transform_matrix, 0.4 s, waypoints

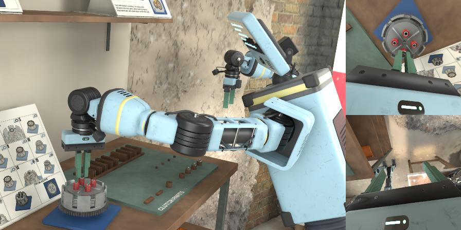R 417 -359 191, 0 0 -100, 11 -99 0, 100. L 503 598 124, 0 0 -100, 61 79 0, 9. Base. Camera -226 1566 602, 42 -88 -24, -89 -45 9
right matrix: 0.994 0.111 -0.002 0.417 0.111 -0.994 0.004 -0.359 -0.001 -0.004 -1.000 0.191; gripper: 0.100
left matrix: -0.793 0.609 0.000 0.503 0.609 0.793 0.001 0.598 0.001 0.001 -1.000 0.124; gripper: 0.009
base: 0.000 0.000 0.000

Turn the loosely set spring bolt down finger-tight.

right matrix: 0.994 0.111 -0.002 0.417 0.111 -0.994 0.004 -0.359 -0.001 -0.004 -1.000 0.192
left matrix: -0.257 0.966 0.001 0.503 0.966 0.257 0.001 0.598 0.001 0.001 -1.000 0.123; gripper: 0.000
